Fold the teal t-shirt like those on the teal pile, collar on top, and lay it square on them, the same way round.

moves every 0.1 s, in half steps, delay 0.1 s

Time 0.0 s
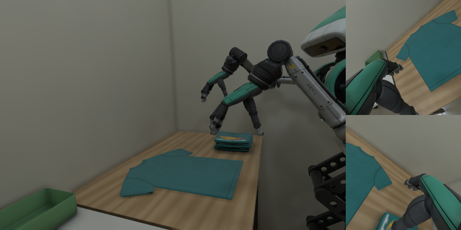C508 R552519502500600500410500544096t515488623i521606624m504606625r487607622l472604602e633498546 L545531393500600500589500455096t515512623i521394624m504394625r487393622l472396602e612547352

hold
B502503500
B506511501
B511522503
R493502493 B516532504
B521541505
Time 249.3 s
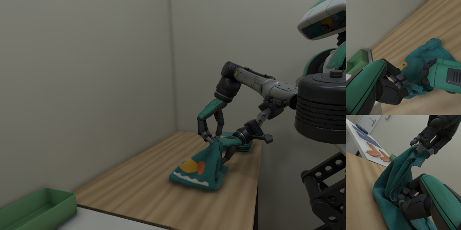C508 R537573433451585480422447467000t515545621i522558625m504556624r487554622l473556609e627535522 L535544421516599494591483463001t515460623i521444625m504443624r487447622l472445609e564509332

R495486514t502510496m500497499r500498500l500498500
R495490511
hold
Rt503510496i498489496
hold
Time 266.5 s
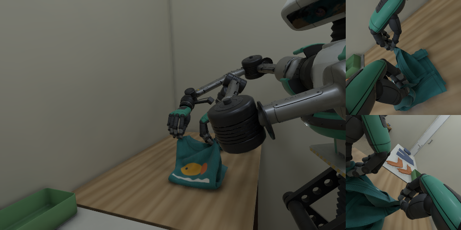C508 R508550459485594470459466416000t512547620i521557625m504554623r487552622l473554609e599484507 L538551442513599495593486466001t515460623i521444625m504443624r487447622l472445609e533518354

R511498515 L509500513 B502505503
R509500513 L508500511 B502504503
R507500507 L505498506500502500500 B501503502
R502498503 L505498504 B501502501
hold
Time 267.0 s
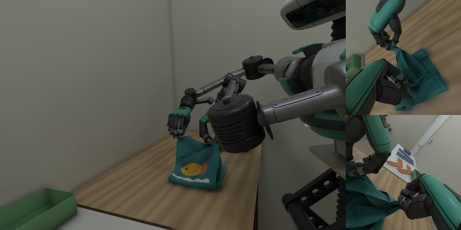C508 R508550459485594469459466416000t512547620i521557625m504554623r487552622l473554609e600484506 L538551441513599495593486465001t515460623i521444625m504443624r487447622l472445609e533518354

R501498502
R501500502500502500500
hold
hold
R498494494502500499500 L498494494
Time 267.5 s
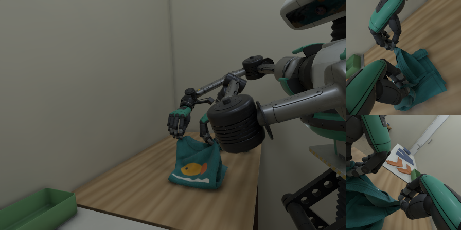C508 R508550459485594470458466416000t512547620i521557625m504554623r487552622l473554609e600484506 L538551442513599495593486465001t515460623i521444625m504443624r487447622l472445609e533518354

R495490489 L495490489502498499500e491486487
R494488485503500498500e494500499 L492488486503496500500e487480482
R493486483504500499500e494500499 L493490483502496499500e487482482
R491486481506502498500e493496497 L493488483502496499500e489482481
R490484480e492494496 L491486481503496498500e489482478
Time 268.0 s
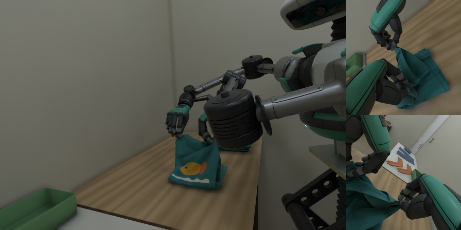C508 R506547455486595473457470415000t512547620i521557625m504554623r487552622l473554609e598483505 L537549438514599497594486468001t515460623i521444625m504443624r487447622l472445609e530514350

R490482480503500498500e489496495 L491484481504494499500e489482478
R489482478506500498500e488498494 L490486480503494498500e489482478
R488482477506500498500e485496493 L489484478502494499500e488474474
R488482474505500496500e483490490 L490484475502494499500e489470471
R487482472506502495500e479484488 L490484475504494499500e490480470
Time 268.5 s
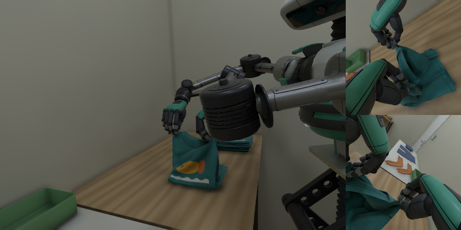C508 R503543449489597477456475414000t512547620i521557625m504554623r487552622l473554609e594481503 L534544432515599501595486472001t515460623i521444625m504443624r487447622l472445609e527508343

R486484471508502497500e478480486 L488484474504494499500e492492469
R486484471508502497500 L487484472503494498500e493496470
R484484472508502497500 L486486471503494498500e493486466
R485484469508502497500 L486488471504492499500e493476463
R484486467509502496500 L486488471504490499500e495480462
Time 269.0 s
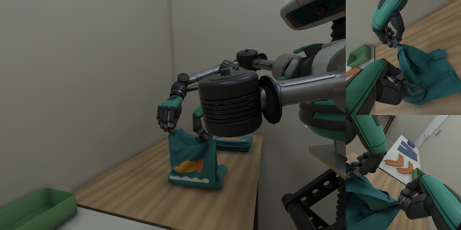C508 R499539442492598485454483413000t512547620i521557625m504554623r487552622l473554609e588475499 L530541425516599507597486478001t515460623i521444625m504443624r487447622l472445609e525504334

R484488467509502496500e473488480 L486490468504490499500
R484492467509502496500 L486492468504492499500
R484496467509502496500 L485494469504492499500
R484494467509502496500 L485496466504490499500
R485498466509502496500 L485498466506490498500
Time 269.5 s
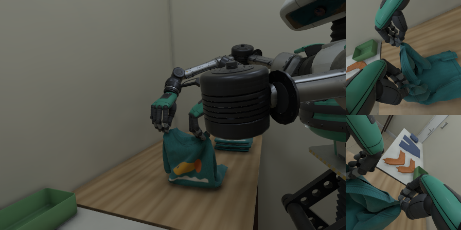C508 R495537433496600493452493413000t512547620i521557625m504554623r487552622l473554609e580471492 L526539417516598513598486486001t515460623i521444625m504443624r487447622l472445609e525504324

R485498466509502496500 L486500468506490498500
R485500466508502497500 L486502468504492499500
R485504466508502497500 L486502468503492500500
R486506468506502495500 L488504469504492499500e509500464
R486504471506502495500 L487506472504492499500e509500464
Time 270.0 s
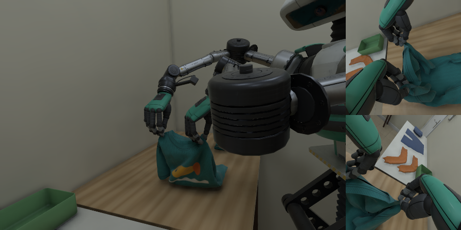C508 R491538425501600501450501413000t512547620i521557625m504554623r487552622l473554609e572467483 L522540408515597519599486493001t514460623i521444625m504443624r487447622l472445609e527506314

R486504471508504497500 L487506472504492499500
R486508473506504498500 L487508472504492499500
R486506473506502498500 L488506474503492500500
R487508475505502496500 L490506475503492500500
R490508475505502496500 L491506477503492500500
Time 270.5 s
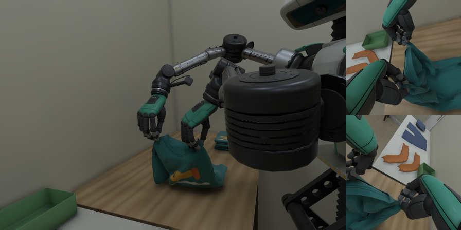C508 R487540417504600507448508415000t512547620i521557625m504554623r487552622l473554609e566465474 L519542401514596524599486500001t514459623i521444625m504443624r487447622l472445609e529507306

R491508477506502498500 L491506477503494500500
R491506477504500499500 L490506480503494500500
R492506479503500498500 L493508483504494499500
R493504483503502498500 L494506485
R494504485504502499500 L495504486503496500500
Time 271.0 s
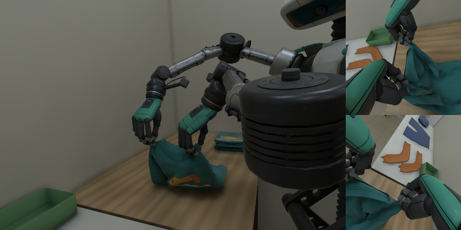C508 R485542412507599511447513416000t512547620i521557625m504554623r487552622l473554609e562465467 L517543396513595528599486505001t514459623i521444625m504443624r487447622l472445609e532509300

L496502491
R499500498500500500500
hold
hold
hold
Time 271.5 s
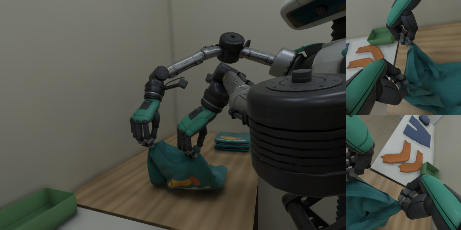C508 R484542411507599512447514416000t512547620i521557625m504554623r487552622l473554609e561465466 L516544395512595528599486506001t514459623i521444625m504443624r487447622l472445609e533509298

hold
R502498499
hold
R499500498 L502500499
R498504494502500499500 L499504496500498500500
R497510490 L496510491
R493512487502502499500 L496512488503498500500
R492514486502502499500 L495512486503496500500
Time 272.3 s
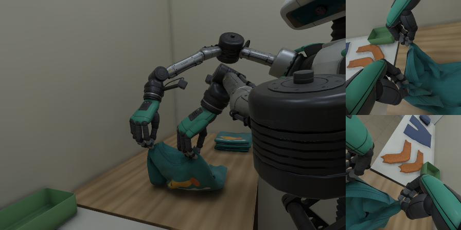C508 R484543409508599513447515417000t512547620i521557625m504554623r487552622l473554609e559466463 L515545394512595529599486507001t514459623i521444625m504443624r487447622l472445609e534510296

R494516485502502499500 L494514485503496500500
R493516483502502499500e488516487 L494516485503496500500
R493518480502502499500e486522488 L494516482503496500500
R493520480503502498500e487522485 L491516481503496500500
R493522480 L491520481504496499500
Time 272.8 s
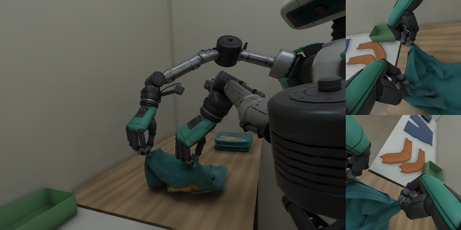C508 R482548405510599514445517418000t512547620i521557625m504554623r487552622l473554609e556471459 L514550390510594532598486510001t514459623i521444625m504443624r487447622l472445609e537511291

R490522480503502500500 L491520481506496501500
R491526477504502499500 L493522480504494502500
R489522478503502498500 L492522479503494500500
R489524478503502498500 L491522477504494499500
R489526478 L491524477506496501500
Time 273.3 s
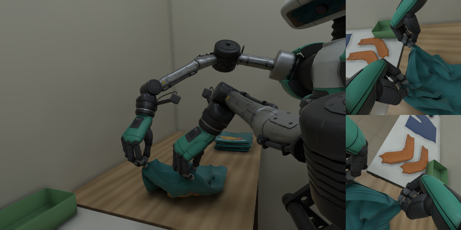C508 R479555399512598517444521420000t512547620i521557625m504554623r487552622l473554609e552476451 L511555385508593536598486514001t514459623i521444625m504442624r487447622l472445609e542513285

R491528477503502500500e486532478 L492524479504496502500
R492526479503504498500 L492524479503496500500
R490528480 L492524479503496500500e514496482
R489528478503502500500e491532474 L490524480503496500500
R492528479503502500500e492538479 L491524481503496500500
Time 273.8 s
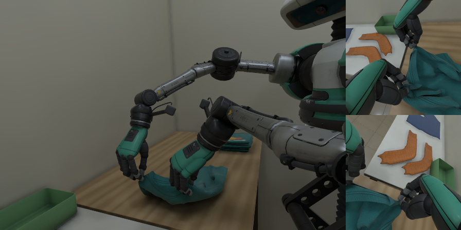C508 R476562393514597519443524421000t512547620i521557625m504554623r487552622l473554609e549485444 L509562379506592540597486517001t514459623i521444625m504442624r487447622l472445609e547513279

R491526481e492540479 L491524481503496500500
R491526481500502500500e495538476 L494524482503496500500
R491528481502504499500e496540474 L494524482503496500500
R491526481e497538472 L493522483503496500500
R493526483e500536473 L493522483503496500500
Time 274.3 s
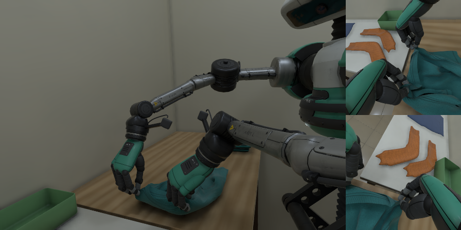C508 R474570388516597520441526423000t512547620i521557625m504554623r487552622l473554609e548496438 L506569374505590542597485520001t514459623i521444625m504442624r487447622l472445609e550514276

R492520486503502500500e502532472 L494518485
R495522486e502530469 L498518487501498502500
R495520489e502528469 L496516488501498502500
R492516489500500500500e505524466 L495514489503498500500
R495516489502502499500e506524464 L497516490503498500500
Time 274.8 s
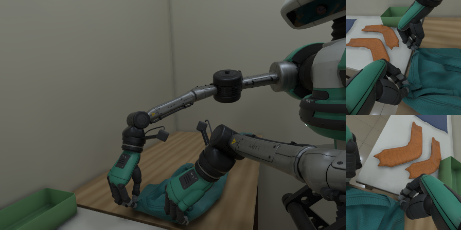C508 R472576385517596521441527424000t512547620i521557625m504554623r487552622l473554609e549503429 L505574370503590544597486522001t514459623i521444625m504442624r487447622l472445609e553514274

R499514491 L499512491
R498506494 L499504496
hold
L500500500
hold
